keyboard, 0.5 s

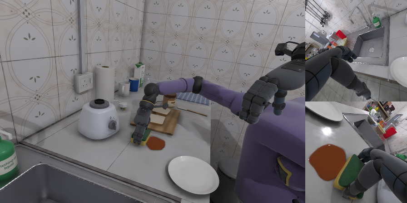R 0 414 648, -7 100 3, -29 1 -96, 79, tips 16 -7 105, 26 87 106, 7 87 106. L 248 122 324, 0 100 0, 89 0 45, 83, tips 17 11 104, 26 -92 107, 7 -92 107. Camera 436, 4 36 93, 99 -12 0

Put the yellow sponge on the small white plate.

R> d27 f2 s7 x14
